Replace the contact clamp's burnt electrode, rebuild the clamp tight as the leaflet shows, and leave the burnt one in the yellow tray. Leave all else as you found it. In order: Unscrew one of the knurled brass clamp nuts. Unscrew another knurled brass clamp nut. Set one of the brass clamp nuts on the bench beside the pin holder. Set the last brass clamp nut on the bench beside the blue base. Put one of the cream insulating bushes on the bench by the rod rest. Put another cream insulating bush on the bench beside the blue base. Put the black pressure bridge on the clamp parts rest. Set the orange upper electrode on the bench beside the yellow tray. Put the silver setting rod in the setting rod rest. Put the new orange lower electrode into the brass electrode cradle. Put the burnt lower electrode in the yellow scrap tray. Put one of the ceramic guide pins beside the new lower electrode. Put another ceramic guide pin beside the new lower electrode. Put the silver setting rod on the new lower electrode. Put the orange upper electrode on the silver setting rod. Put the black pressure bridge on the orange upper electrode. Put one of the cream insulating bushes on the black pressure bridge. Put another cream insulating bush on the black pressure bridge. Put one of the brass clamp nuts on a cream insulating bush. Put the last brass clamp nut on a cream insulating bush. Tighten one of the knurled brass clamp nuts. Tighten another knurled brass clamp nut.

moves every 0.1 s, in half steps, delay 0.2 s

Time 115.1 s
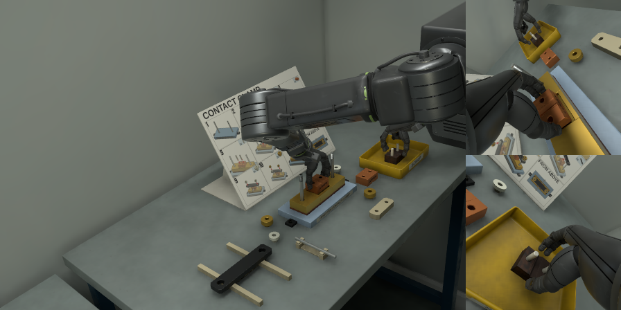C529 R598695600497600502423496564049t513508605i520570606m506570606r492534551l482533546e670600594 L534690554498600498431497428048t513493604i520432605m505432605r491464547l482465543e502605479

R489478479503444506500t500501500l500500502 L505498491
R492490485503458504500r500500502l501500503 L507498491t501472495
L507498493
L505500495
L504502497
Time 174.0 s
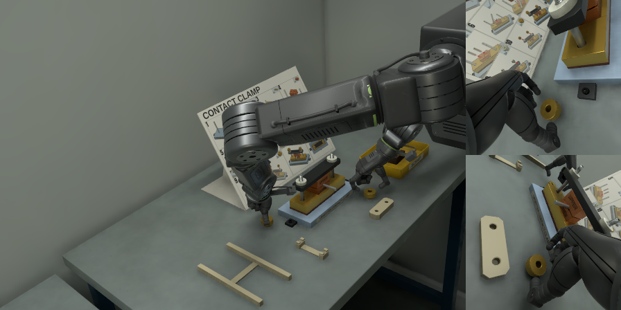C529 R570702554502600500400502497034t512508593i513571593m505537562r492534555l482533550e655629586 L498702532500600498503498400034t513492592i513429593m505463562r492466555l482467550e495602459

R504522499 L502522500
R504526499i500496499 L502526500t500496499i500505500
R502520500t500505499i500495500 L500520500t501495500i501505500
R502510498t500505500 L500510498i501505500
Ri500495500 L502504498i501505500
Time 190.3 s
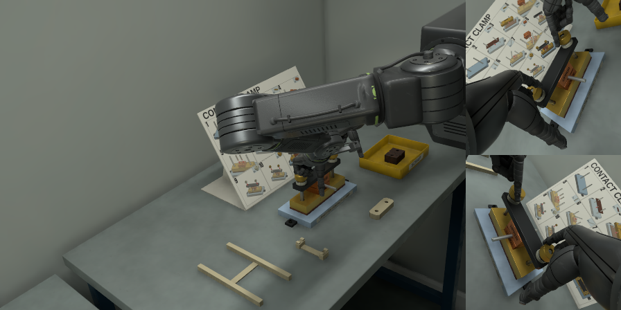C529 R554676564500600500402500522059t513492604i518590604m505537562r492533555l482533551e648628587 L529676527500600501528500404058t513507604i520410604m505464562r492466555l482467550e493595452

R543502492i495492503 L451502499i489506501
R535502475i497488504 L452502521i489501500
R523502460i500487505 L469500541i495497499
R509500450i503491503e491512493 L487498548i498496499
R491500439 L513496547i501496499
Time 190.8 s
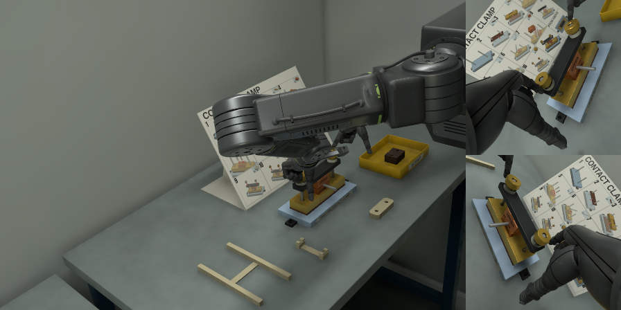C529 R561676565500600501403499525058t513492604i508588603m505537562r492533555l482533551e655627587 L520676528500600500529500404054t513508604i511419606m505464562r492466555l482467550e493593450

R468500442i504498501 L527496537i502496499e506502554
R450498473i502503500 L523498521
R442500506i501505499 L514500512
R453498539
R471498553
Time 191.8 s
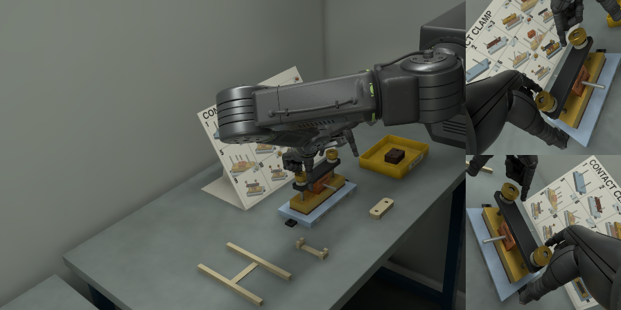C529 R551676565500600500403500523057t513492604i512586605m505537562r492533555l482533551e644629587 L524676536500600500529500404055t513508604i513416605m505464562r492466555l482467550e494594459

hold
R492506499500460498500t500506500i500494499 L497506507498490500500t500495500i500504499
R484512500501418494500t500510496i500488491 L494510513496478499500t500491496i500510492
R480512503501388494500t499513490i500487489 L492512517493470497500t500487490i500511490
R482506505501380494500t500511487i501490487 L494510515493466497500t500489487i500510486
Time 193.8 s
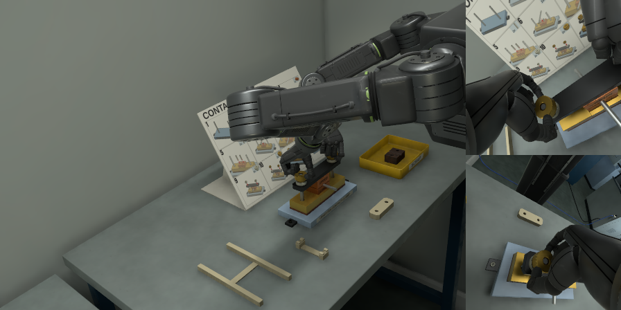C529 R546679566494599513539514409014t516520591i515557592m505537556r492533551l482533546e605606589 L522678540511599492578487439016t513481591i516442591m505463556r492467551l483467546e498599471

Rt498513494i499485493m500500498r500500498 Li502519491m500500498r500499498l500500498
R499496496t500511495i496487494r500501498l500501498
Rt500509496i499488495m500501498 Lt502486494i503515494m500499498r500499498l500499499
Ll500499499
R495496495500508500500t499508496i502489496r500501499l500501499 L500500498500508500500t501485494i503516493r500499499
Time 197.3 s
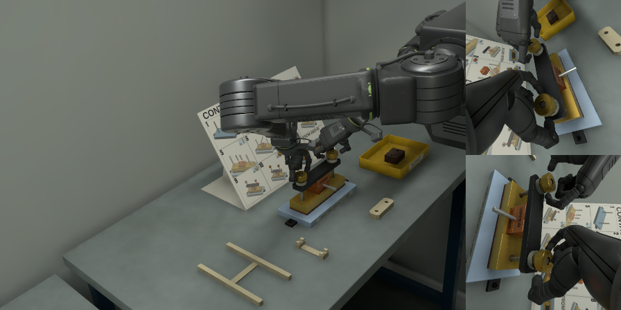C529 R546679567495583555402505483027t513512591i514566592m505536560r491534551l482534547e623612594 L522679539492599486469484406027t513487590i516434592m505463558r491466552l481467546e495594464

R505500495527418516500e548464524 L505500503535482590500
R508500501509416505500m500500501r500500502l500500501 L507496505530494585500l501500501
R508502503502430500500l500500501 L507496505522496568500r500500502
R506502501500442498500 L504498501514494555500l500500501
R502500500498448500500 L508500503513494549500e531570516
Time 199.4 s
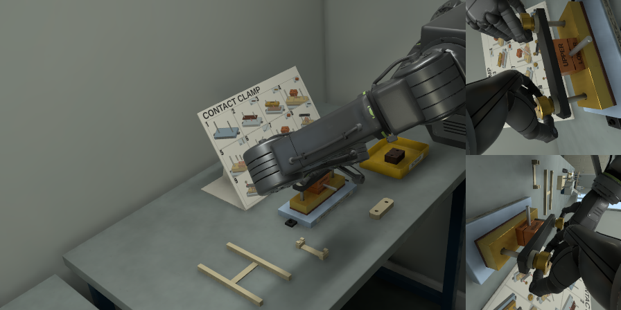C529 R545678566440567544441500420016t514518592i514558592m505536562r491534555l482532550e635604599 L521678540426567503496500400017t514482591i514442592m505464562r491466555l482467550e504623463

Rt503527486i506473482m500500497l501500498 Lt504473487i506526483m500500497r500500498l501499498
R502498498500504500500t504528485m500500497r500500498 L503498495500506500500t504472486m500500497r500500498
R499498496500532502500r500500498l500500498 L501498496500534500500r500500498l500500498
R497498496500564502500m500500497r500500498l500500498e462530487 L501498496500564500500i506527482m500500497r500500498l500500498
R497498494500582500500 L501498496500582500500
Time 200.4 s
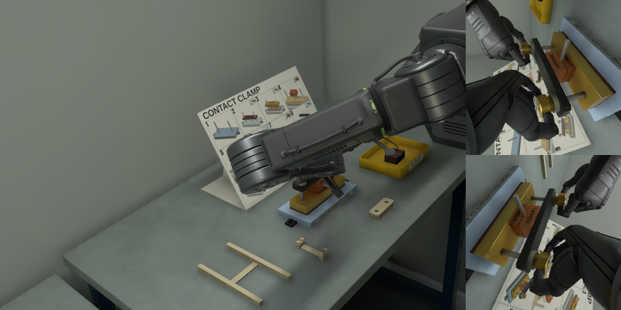C529 R546678567473567569407500464015t513519592i514557592m505537554r492534549l482534544e624614594 L521678541439567543443500418014t516479590i514442593m505464554r492466549l482467545e497611449

R500498498500532500500r500501499l500501499e526588456 L504500497500534498500t499481492i506524484r500499499l500499499
R502498500500518500500t504524486i504477486r500501499 Lt497482493i505524484
Rt504523487i504477487 Lt497483494i505523484m500499500r500499499
Rt504522487i504478487r500501499
Rt504522488
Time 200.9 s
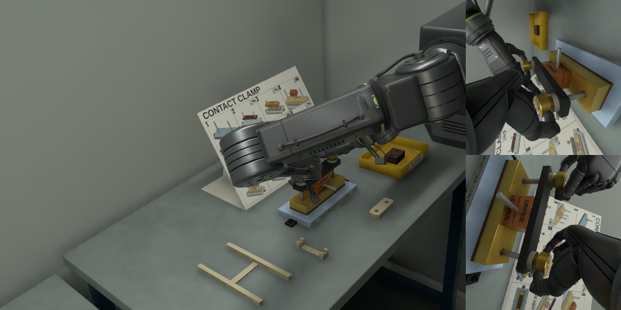C529 R546678567492567573401500489016t513519592i515557592m505538553r492535547l482535543e625627587 L521678542452567557424500435014t518479589i514442594m505463553r492464547l481465543e496607447

Ri504478488 L505498495t497484495
Rt502512495i502488495 Lt498492498i502513494
Rt501500500i501500500 Lt500500499i500501500
Rt500499500i501501500 L505498495500500502500t500501500i500499500
R502500498t500498500i500502500 Lt500502500i500499500
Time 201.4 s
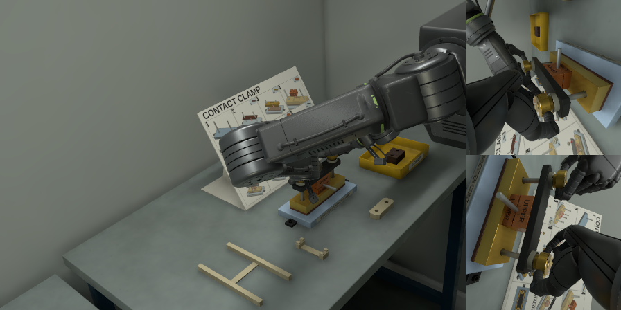C529 R546678567492567574401500489016t514519592i515557592m505538553r492536547l482535543e625627587 L521678542453567557423500436015t517479590i514442594m505462553r492464547l481465543e496607446

R502500498500476500500t499498500i499502500 L504500499500474500500t500502500i500499499
R502500500502430500500t499497499i499503500 L503500504500432500500t500503500i500498499
R504500501500392500500t499493499i499507500m500499503r500500502l500499503 L503498506500392500500t498508501i499492498m500501503r500501503l500501503e529570565
R508500503500370500500t499494498i499506499m500499506r500499503 L505498503500370502500t497507501i500494498m500502506
R510498503498388500500t499496497m500499506r500498506l500498505 L506498499500386502500t497504500i500497498m500502506r500502506l501502505
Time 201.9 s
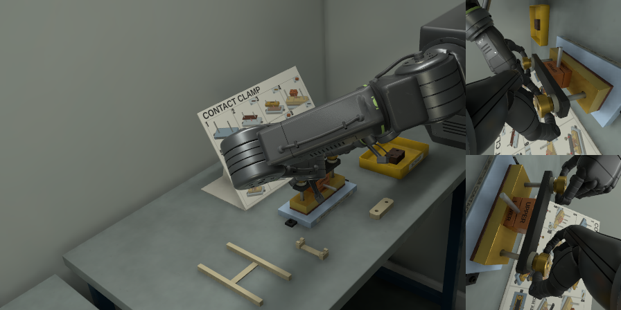C529 R545678566469566568409501459024t513513592i514562592m505537554r492536547l482535543e633621592 L520679541437567539447500415022t516484590i513437594m505462553r492464547l481465543e498613451

R510498503498430500500t500501498m500500505r500499504 L505498495498428502500t498500500m500500506l500500503
R506498499498468500500t501503500m500500504r500500502l500500502 Lr500500503
Rt501502500r500500502l501500501 Li500501500r500500502l500500501
Rl501500501 Lt500499500m500500501r500500502
Lm500500501l501501502
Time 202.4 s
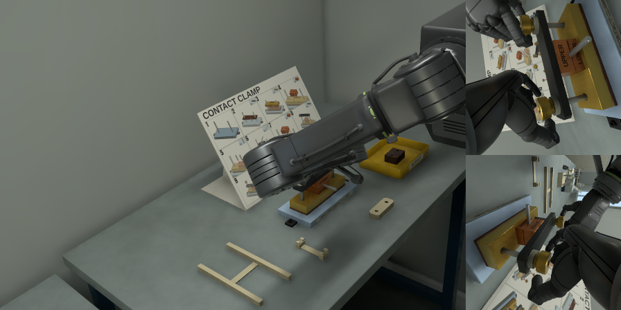C529 R545678566440566545440500420026t513512590i514566591m505536561r492535552l481533548e640610597 L521678541426567503495499400027t513488591i513434592m505463561r492466553l481466548e505624462

Rt500502500i500497500r500500502l500500502 Lt500497500i500503500r500500502
Rt501508500i501492500 Lt501492500i501508500r500500501
Rt501512500i501488500l500500501 L502500498502498500500t501489500i501511500
Rt501510500i500495500 Li501505500
R501498496t500499500i499500500 Lt500502500i500501500
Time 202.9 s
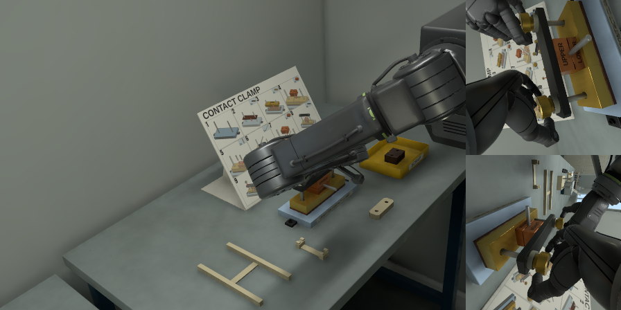C529 R545678566440567544441500419020t514516591i514561591m505536562r492534555l482533550e640610597 L521678540426567503496499400019t514483591i514439592m505463562r492466556l482467550e505624462

Rt500506497i502490495m500500499r500500499l500500499 Lt501495497i502511495m500500499r500500499l500500499
Rt501517492i504480489m500500497r500500497l500500498 L500500498t502484493i504521488m500500497r500500497l500500498
Rt503526488i506475484l501500498 Lt503474488i506525482
Rt503526488i505477485m500500497l501500498 Lt503475489i505524484m500500497l501500498
Rt503529485i505474483m500500497r500500498l501501498 Lt503472486i505527482m500500497r500500498l501499498
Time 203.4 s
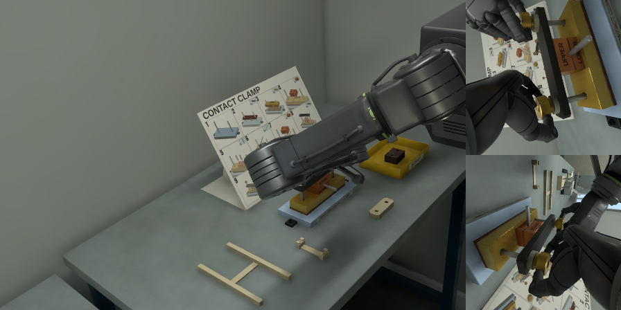C529 R545678566440567544441500419016t514518591i515557591m505536560r492534553l482533549e640610597 L520678540426567503497500400016t514481590i515443591m505463560r492466554l482467548e505624462

R500498498500506500500t503526487i505476485r500500498 L501498496500506500500r500500498
R497498496498534500500t504528485i506474483m500500497r500500498l500500498e485516494 L501498496500534500500m500500497r500500498l500500498
R497500496498564500500t503527486i505475484r500500498l500500498 L501500496500566500500r500500498l500500498
R495500497500580500500t503522488i504478488m500500497r500500498 L499500494500582500500t503475487m500500498r500500498
R497498496500582500500t504524487i504478488r500500498l500500498 L501500494500584500500t501476488i506527482m500500498r500500498l500500498e465436438
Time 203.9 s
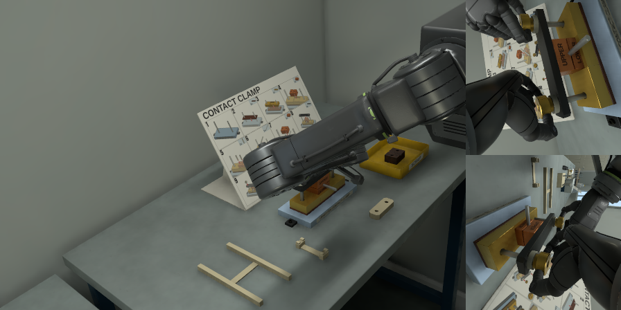C529 R545678566448567553428500430015t512519592i515557591m505536556r492534550l482533546e639613596 L520678540427567514480500402015t515480590i514442592m505463556r492466551l482466545e502621458

R498498498500574500500t505526484i504477487m500501498r500501498 L503500495500574500500t500479491i507527481m500500498r500499498l500499498
R500498498500566500500i504476487l500501498 L507500495500566498500t499481492i506526481
R500498500500558500500i504477488 L505500495500556498500t499482493i506526483m500499498
R500498502500550500500r499501499 L504500497500548500500t499482493i506525484r499499499
R501498504502534500500 L503498495500534500500t498483493i505523484
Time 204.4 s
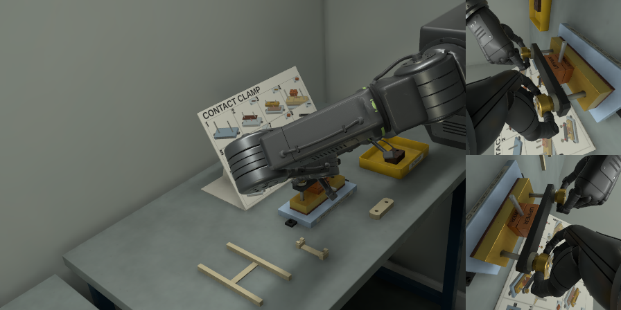C529 R546678566481567571403500475016t511518594i516556590m505537553r492535548l482534543e629625589 L521678541444567549433500425014t516479590i514442594m505463553r492465548l482465543e497610448

Ri503478489l500501500 Lt498485494i505523484
R503498506t507525484i503479491 Lt497485495i505523484r500499499
Lt497486496
hold
Ri503480492
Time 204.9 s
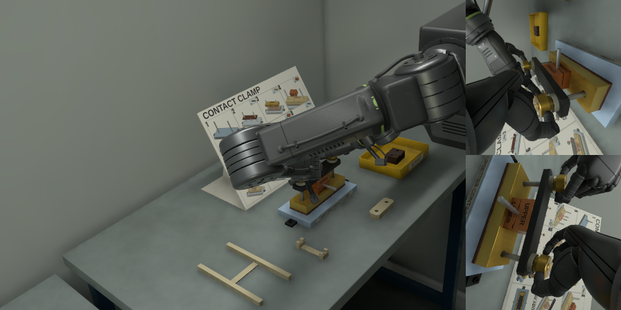C529 R546678565491567574401501488016t511518594i515556590m505537553r491536547l482535543e626628586 L521678541452567557424500435015t517479589i514441594m505462552r491464547l482465543e496608446

Rt504515494i501489497 Lt498492498i502513493
Rt501500500i500499500 Lt501500500i500500501
R503498508t500499500i500501500 Lt501501500i500499500
Rt500498500 Lt501502500i500499500
R503488504t499498499i500502500e509510495 L502488500t500503500i500499499
R500468502t499497499i500502500e533540477 L500468500t500503500i500498499
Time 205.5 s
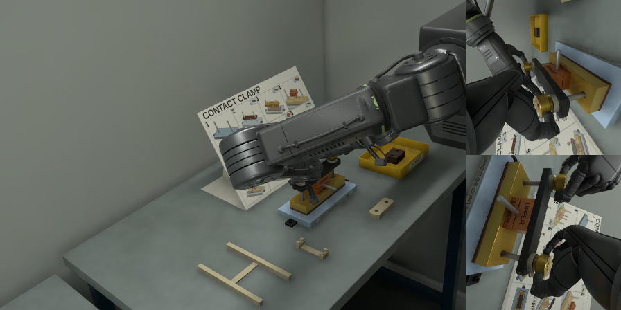C529 R546678566492567574401500489018t511516594i515558590m505537553r491536547l482535543e626628586 L521678541452567557423500436017t517480590i513438595m505462552r492464547l482465543e496607446

R506450501496502501500t500493498i499509501m500499503r500500501l500498502e557562462 L499448494500496498500t497508500i499491497m500501504r500501503l500500502
R519440505494502499500t501490501i498514505m500500505r500498505l500499502e572572449 L499438482495490497500t497513505i499487499m500502506l500501503
R544442514490500497500t501489504i498513507m500500506r500499504l501498504e583548462 L496442458489478492500t497513509i499487505m500501507r500502506l500501505
R576452524479500495500t501493504i498510506m500500505l500499503e596506494 L490452427480460487500t498509507i500493506m500500505l500501504
R603466530471500492500t501497503m500500504r500500502 L484466401475444477500i500498504m500500504r500500503e498448446
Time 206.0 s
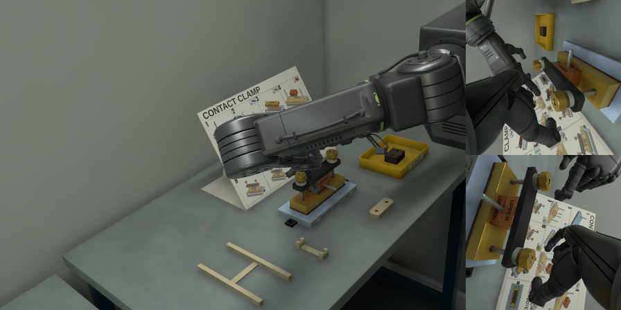C529 R548669567494570571401501490035t511506594i514571595m505537557r491534551l482534545e637639579 L520669538451569553427500432035t514493594i512426595m505464558r492465550l482466546e494599444

R622480533464500489500m500500503l500500501 L479482384472432472500m500500503r500500502e504462431
R628492536460500488500t501500501r500500502l501500501 L478494376471426466500t499501500r500500502l500500501
R632500536458500488500i500500501l501500501 L476502370473424463500e524496400
R622504531460502488500r500500502l500500501 L477506378479430465500e530498397
R605504526466502489500l500500501 L479510394483440468500r500500501l501500501
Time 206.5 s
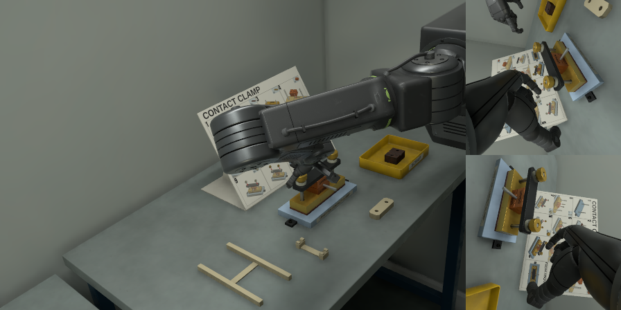C529 R573666573499586550401505488041t512503597i512576598m505537562r491534553l482533548e665625586 L516665513452587514466496406041t513497598i512424599m505464562r492466555l482467549e495591427

R575504518475502491500l500500501 L485508423491456477500
R542502510r500500501l500500501 L490506457494474487500
hold
Rl501500501
R502500500 Ll500501500
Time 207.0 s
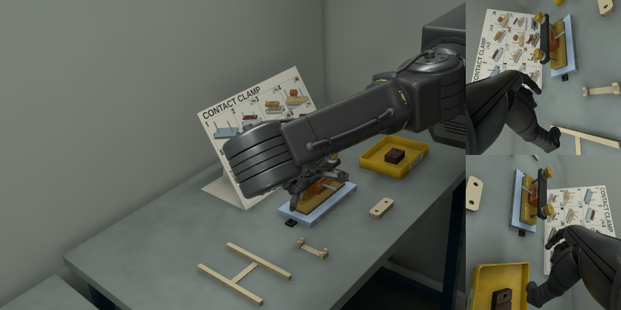C529 R588667577504594535401509488041t513503598i512576599m505537562r491534555l482533549e679608587 L513667497465594494494492400041t512497598i512424599m505464562r492466556l482467550e500591414

hold
hold
hold
hold
hold
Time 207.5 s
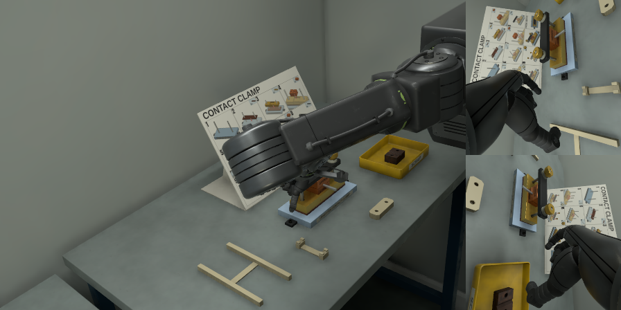C529 R588667577504594535401509488041t513503598i512576599m505537562r491534555l482533550e679607587 L513667497465594494495492401041t512497598i512424599m505464562r492466556l482468550e500591414

hold
hold
hold
hold
hold
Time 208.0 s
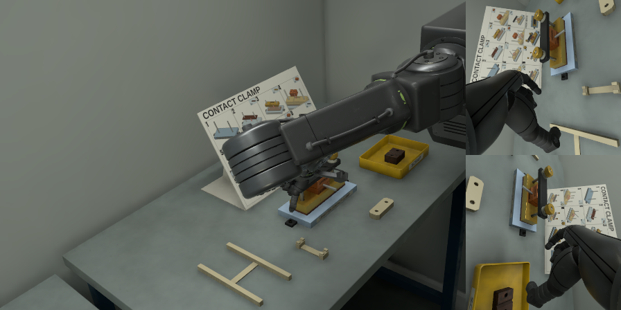C529 R588667577504594535401509488041t513503598i512576599m505537562r491534555l482533550e679608587 L513667497465594494495492401041t512497598i512424599m505464562r492466556l482468550e500591414

hold
hold
hold
hold
hold
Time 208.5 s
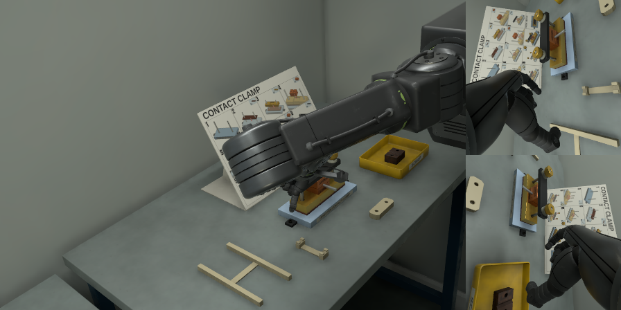C529 R588667577504594535401509488041t513503598i512576599m505537562r491534555l482533550e679608587 L513667497465594494495492401041t512497598i512424599m505464562r492466556l482468550e500591414

done
